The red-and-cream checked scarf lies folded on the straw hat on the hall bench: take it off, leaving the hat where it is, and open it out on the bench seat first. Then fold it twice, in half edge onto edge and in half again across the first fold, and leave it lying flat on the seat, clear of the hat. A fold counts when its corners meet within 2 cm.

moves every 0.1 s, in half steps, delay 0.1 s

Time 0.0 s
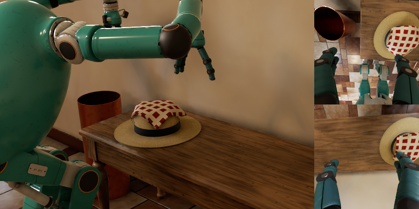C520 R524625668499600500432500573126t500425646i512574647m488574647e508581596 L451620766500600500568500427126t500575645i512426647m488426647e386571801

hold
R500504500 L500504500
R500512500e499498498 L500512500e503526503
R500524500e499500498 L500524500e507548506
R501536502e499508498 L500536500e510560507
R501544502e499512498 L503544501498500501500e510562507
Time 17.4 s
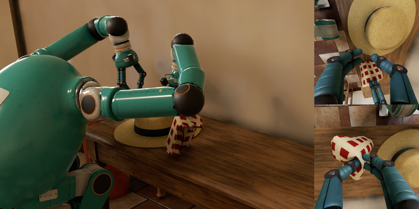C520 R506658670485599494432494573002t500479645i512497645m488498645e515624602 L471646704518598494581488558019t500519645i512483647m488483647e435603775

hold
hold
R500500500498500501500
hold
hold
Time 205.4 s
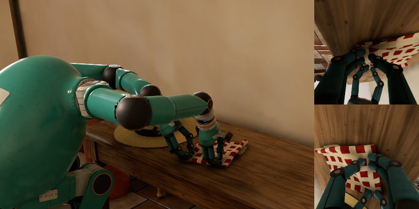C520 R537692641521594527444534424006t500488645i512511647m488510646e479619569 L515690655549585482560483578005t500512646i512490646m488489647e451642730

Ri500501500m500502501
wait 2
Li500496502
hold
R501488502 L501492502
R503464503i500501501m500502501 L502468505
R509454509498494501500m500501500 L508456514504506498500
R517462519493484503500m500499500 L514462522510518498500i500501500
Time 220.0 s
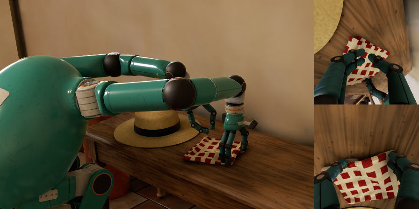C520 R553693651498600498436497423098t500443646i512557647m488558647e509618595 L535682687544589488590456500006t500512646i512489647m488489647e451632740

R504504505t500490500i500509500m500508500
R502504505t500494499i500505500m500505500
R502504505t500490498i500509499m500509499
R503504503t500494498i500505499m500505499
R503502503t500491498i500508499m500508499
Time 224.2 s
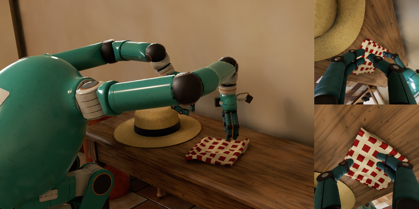C520 R551682670500600500515500401050t500462646i512530647m488530647e515617605 L518666696544589488590456500006t500512646i512489647m488489647e447624760

R491502528500466500500t500504499i500495499m500495499 L472484510
R491502528500466500500t500505500i500499500m500499500 L473484512
R491500528500466500500t500507499i500497499m500497499 L473486512
R494500520500476500500t500501500i500502500m500502500 L480490509
Rt500501500
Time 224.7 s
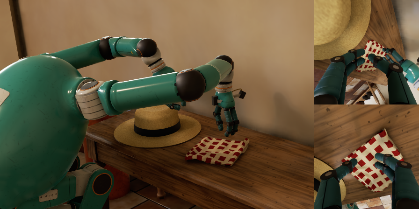C520 R548682678500600500545500411039t500471645i512526646m488526646e517617610 L510662699544589488590456499006t500512646i512489647m488489647e445622766

R501502502500498500500
hold
R500500500t500502500i500499500m500499500
R493502503499490498500t500510500i500490500m500490500
R484504509498478496500t500502500i500499500m500499500
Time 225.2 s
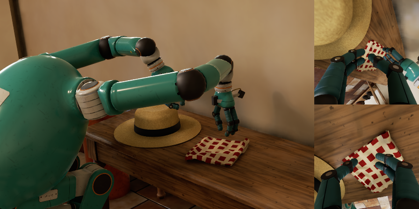C520 R548683679500600500548500412039t500472646i512528646m488527646e517617611 L510661699544589488590456500006t500512646i512489647m488489647e444621767

R478506514496470495500t500501500i500499500m500499500
R476508515496468495500t500505500i500495500m500495500
R478508514496468495500t500505500i500495500m500495500
R478506514497470497500t500505500
R478506514497470497500
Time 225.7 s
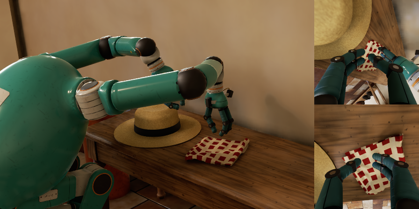C520 R542685682504600497570495429024t500479646i512520646m488520646e518616613 L510661699544589488590456499006t500512646i512489647m488489647e444621767

R478508514496468495500t500506498i500496499m500496499
R478508514496468495500t500502500i500497500m500497500
R478508514497468497500t500504498i500497499m500497499
R480510513499478498500t500499501i500501501m500501501e504504509
R481512511t500502500i500499500m500499500e503506507
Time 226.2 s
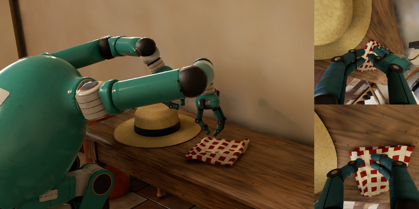C520 R536687686509600495587490452016t500484644i512517646m488517646e519616616 L510661699544589488590456499006t500512646i512489647m488489647e444621767

R484512509t500505499i500496499m500496499e504506509
R484512509500500500500t500499500i500499500m500499500
R489510505t500497501
hold
hold
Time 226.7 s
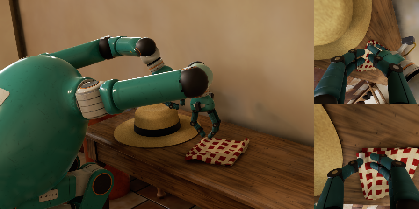C520 R533690688509599496588490454016t500483645i512516646m488516646e520617618 L510661699544589488590456499006t500512646i512489647m488489647e444621767

R500500500
R500504500
R498508501
R498510501
R498510501
R500508500
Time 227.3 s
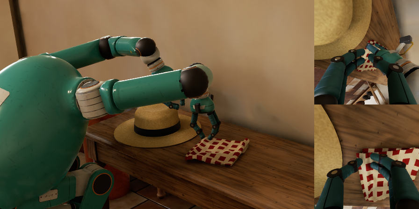C520 R532691688509599496588490453017t500482646i512516646m488516646e520617618 L510661699544589488590456500006t500512646i512489647m488489647e444621767

R500506500
R500504500
R500504500
R500504500
R500504500
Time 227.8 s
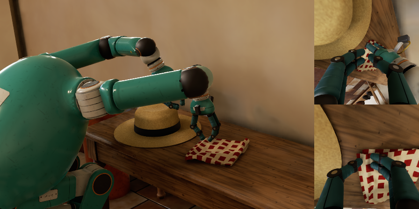C520 R532693688509599496588490453017t500482646i512516646m488516646e520618618 L510661699544589488590456500006t500512646i512489647m488489647e444621767

R500500500
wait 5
R500502500499502498500
R501502502497502499500t500502500i500498500m500498500
R501502502497502497500t500504499
R504502498t500508497i500495498m500495498
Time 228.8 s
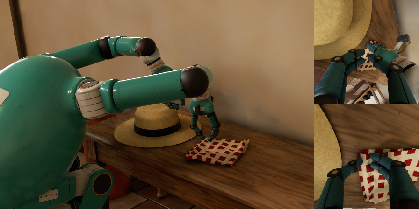C520 R533693688510599495587489453015t500484645i512516646m488515646e520618619 L510661699544589488590456499006t500512646i512489647m488489647e444621767

R505502496498500496500t500510496i500492497m500492497
R505500498t500509497
R504500498
R504500498501500502500i500497500m500497500
Rt500502500i500497500m500497500
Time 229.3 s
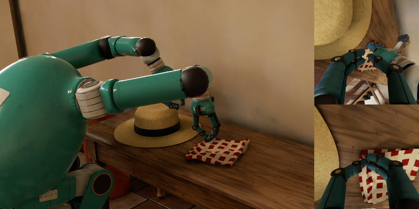C520 R534693688511599494587487453000t500494642i512508644m488508644e520618619 L510661699544589488590456499006t500512646i512489647m488489647e444621767

Rt500503499
Ri500496499m500497499
Rt500504499m500497499
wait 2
Rt500505498i500496499m500496499
Ri500495499
hold
R500498500
R501496502t500506498i500495498m500496499
R502496504
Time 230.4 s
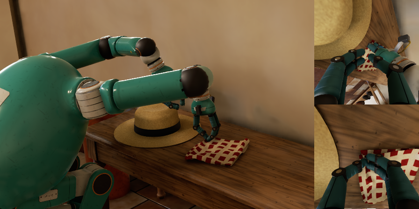C520 R534693688511599494587487453000t500494643i512507645m488506645e520618619 L510661699544589488590456499006t500512646i512489647m488489647e444621767

R504498505
R505498502t500506497i500494498m500495498
R505500502
R505500502
hold
